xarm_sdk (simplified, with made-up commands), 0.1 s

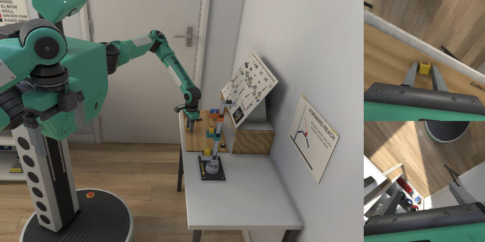R 400 -359 524, 1 -1 -100, 0 100 -1, 110. L 398 520 26, 0 0 -100, -69 72 0, 33. Base. Camera 822 -742 903, -30 79 -53, 92 39 6
right.set_servo_cartesian([399.6, -358.8, 524.5, -179.6, 0.6, -179.9])
right.set_gripper_position(850)
left.set_servo_cartesian([397.6, 520.3, 26.0, -179.9, 0.0, -136.0])
left.set_gripper_position(253)
base.move(0.0, 0.0, 0.0)

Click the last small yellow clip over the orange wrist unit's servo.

right.set_servo_cartesian([399.1, -358.8, 524.6, -179.6, 0.6, -179.9])
left.set_servo_cartesian([396.8, 519.8, 22.5, -179.8, 0.0, -136.0])
